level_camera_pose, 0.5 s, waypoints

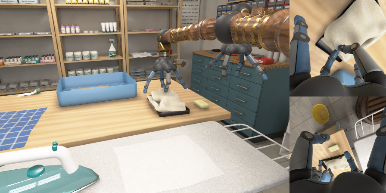R 424 242 926, 0 100 0, -79 0 -62, 75, tips 0 -47 179, 146 0 158, 0 47 179, -146 0 158. L 110 348 1051, 2 100 -10, 24 -10 -97, 1, tips 0 13 177, 126 0 173, 0 -7 174, -115 0 177. Camera 424, -1 35 94, 100 2 0
R606561481500600500421500438075t500500500i500500500m500500500r500500500 L527587513502600490524490403001t500500500i500500500m500500500r500500500

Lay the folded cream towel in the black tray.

Rt500499500i501500500 L526581519497600493524494403000t500482488i503500498m500522484
